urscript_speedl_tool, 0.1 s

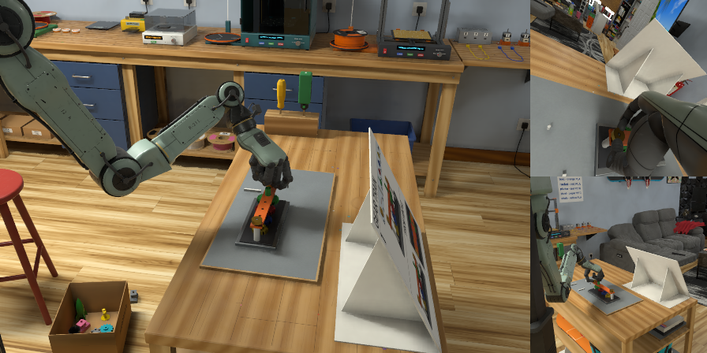R 21 669 1204, 1 100 -1, 77 -2 -64, 8, tips 23 37 128, 25 74 130, 8 54 76, -14 52 67. Base. Camera 740, 1 47 88, 100 -1 0

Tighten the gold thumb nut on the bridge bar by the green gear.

speedl(in_tool([0.007, 0.003, -0.002, 0.00, 0.00, 0.18]), a=5)
rq_move(255)
set_thumb([0.000, 0.000, 0.000])
set_index([0.000, 0.000, 0.000])
set_middle([0.000, 0.000, 0.000])
set_ring([0.000, 0.000, 0.000])
set_base([0.000, 0.000, 0.00])
